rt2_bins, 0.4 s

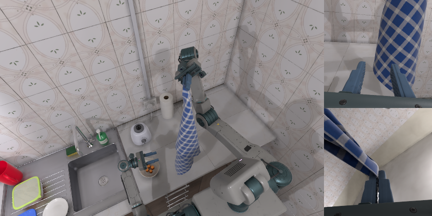R 444 12 1711, -85 53 0, -37 -59 71, 2. L 517 181 1100, -13 -99 -4, -99 13 0, 40. Camera -10 277 2236, 60 -20 -77, -41 -91 -8

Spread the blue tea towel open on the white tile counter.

0 145 134 127 117 132 102 255 128 128 128 128 128 128 162
